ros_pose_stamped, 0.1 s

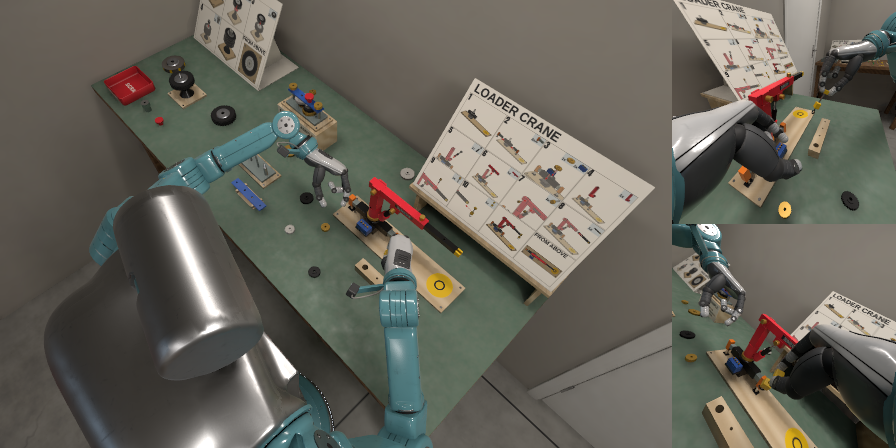R 473 -26 184, 25 39 -89, 83 39 40, 3, tips 15 34 124, 16 58 125, 6 45 62. L 485 177 161, -40 -51 -76, -74 67 -6, 20, tips 15 -23 124, 15 -72 125, 7 -43 74. Base. Camera 78 -275 1043, 35 39 -85, 74 -68 0
right_pose: {position: {x: 0.4730, y: -0.0257, z: 0.1845}, orientation: {x: 0.497, y: 0.835, z: 0.237, w: 0.010}}
right_gripper: {position: 0.0027}
right_thumb: {thumb_x: 0.0153, thumb_y: 0.0340, thumb_z: 0.1236}
right_index: {index_x: 0.0159, index_y: 0.0582, index_z: 0.1249}
right_middle: {middle_x: 0.0064, middle_y: 0.0452, middle_z: 0.0625}
left_pose: {position: {x: 0.4853, y: 0.1771, z: 0.1612}, orientation: {x: 0.372, y: -0.862, z: 0.166, w: 0.302}}
left_gripper: {position: 0.0199}
left_thumb: {thumb_x: 0.0148, thumb_y: -0.0225, thumb_z: 0.1241}
left_index: {index_x: 0.0148, index_y: -0.0715, index_z: 0.1250}
left_middle: {middle_x: 0.0066, middle_y: -0.0433, middle_z: 0.0742}
base: {forward: 0.0000, left: 0.0000, turn_left: 0.000}

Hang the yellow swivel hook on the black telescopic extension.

right_pose: {position: {x: 0.4864, y: -0.0778, z: 0.1939}, orientation: {x: 0.554, y: 0.809, z: 0.194, w: -0.007}}
right_gripper: {position: 0.0000}
right_thumb: {thumb_x: 0.0162, thumb_y: 0.0428, thumb_z: 0.1209}
right_index: {index_x: 0.0176, index_y: 0.0501, index_z: 0.1221}
right_middle: {middle_x: 0.0063, middle_y: 0.0452, middle_z: 0.0624}
left_pose: {position: {x: 0.4853, y: 0.1772, z: 0.1612}, orientation: {x: 0.371, y: -0.862, z: 0.166, w: 0.302}}
left_gripper: {position: 0.0202}
left_thumb: {thumb_x: 0.0149, thumb_y: -0.0223, thumb_z: 0.1241}
left_index: {index_x: 0.0146, index_y: -0.0716, index_z: 0.1250}
left_middle: {middle_x: 0.0066, middle_y: -0.0434, middle_z: 0.0743}
base: {forward: 0.0000, left: 0.0002, turn_left: 0.000}
